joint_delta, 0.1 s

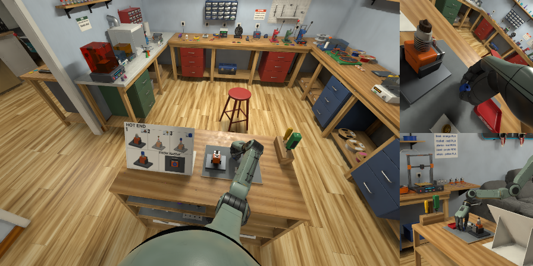R joints 38 33 60 24 -65 -43, 672 -350 30, 0 0 -100, 100 0 0, 18, tips 19 38 149, 32 74 150, 8 75 150, -14 51 67. Torso joints 723. Base. Camera 110 -14 865, 69 -12 -71, -17 -98 0

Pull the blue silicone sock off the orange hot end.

R500500500500500500501t500501500i500501500m500500500r500500500 B500500500
